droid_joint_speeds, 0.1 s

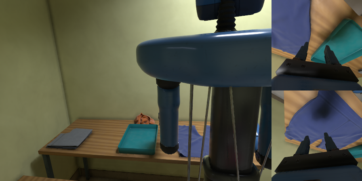R joints -2 -11 132 7 -96 -36, 426 -173 156, 40 14 -91, -62 77 -15, 50. L joints 4 -1 125 -3 -111 16, 444 249 159, 23 6 -97, -35 94 -3, 55. Torso joints 708. Base. Camera -696 204 746, 95 20 -25, 19 -98 -7

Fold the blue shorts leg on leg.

[-0.68, -0.23, 0.18, -0.33, -0.15, 0.71, 0.47, 0.07, 0.15, -0.23, 0.02, 0.12, 0.14, 0.41, 0.000, 0.000, 0.000, 0.00]
